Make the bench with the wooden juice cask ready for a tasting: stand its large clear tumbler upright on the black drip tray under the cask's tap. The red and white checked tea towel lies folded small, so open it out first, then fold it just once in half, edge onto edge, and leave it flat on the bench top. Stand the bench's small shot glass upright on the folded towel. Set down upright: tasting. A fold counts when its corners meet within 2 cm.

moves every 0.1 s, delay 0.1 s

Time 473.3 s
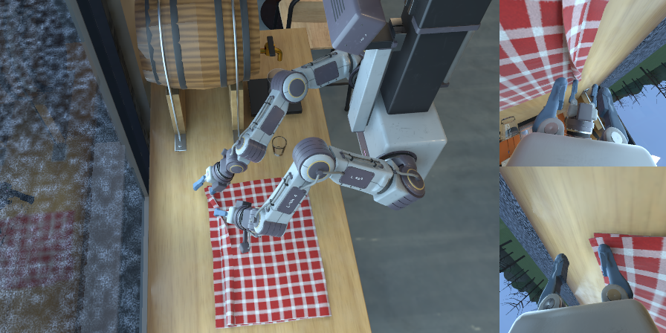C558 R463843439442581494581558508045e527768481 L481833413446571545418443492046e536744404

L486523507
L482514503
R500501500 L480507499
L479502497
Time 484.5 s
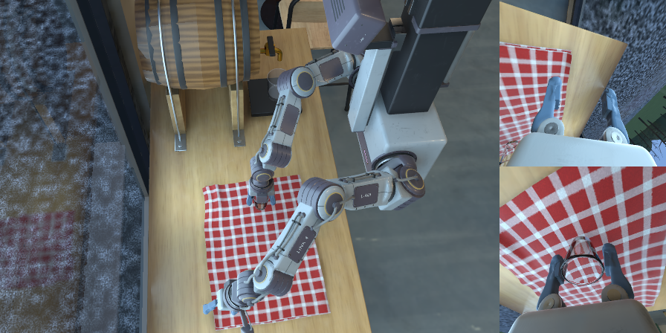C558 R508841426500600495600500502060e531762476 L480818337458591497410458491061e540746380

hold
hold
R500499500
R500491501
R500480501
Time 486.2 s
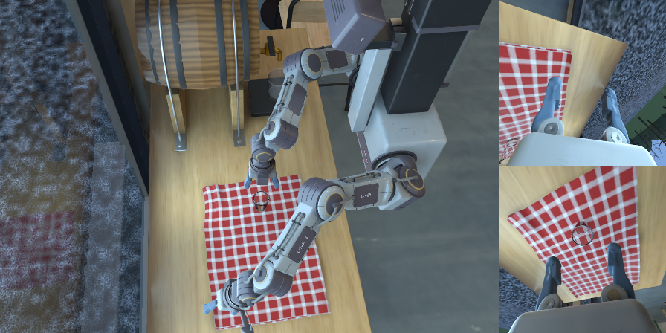C558 R508816427500600495600500502070e535747479 L480818337458591497410458491061e540746379

hold
hold
hold
hold
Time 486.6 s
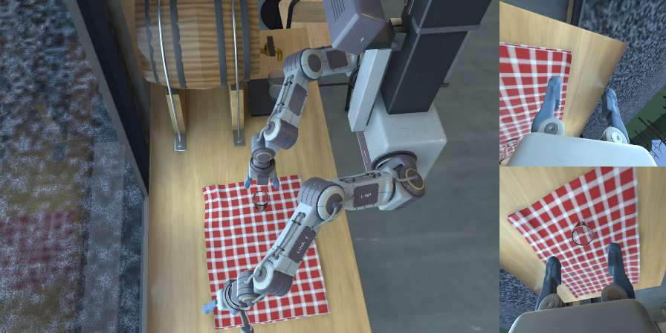C558 R508816427500600495600500502070e535747479 L480818337458591497410458491061e540746379

hold
hold
hold
hold
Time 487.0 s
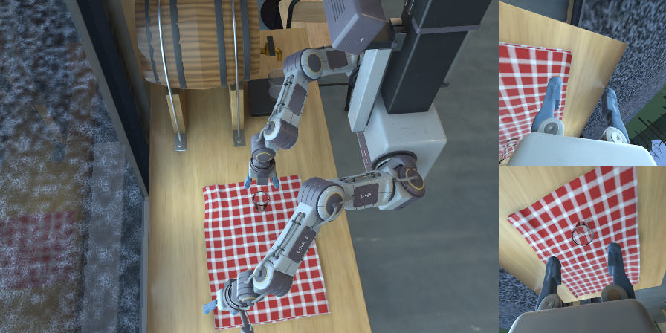C558 R508816427500600495600500502070e535747479 L480818337458591497410458491061e540746379

done
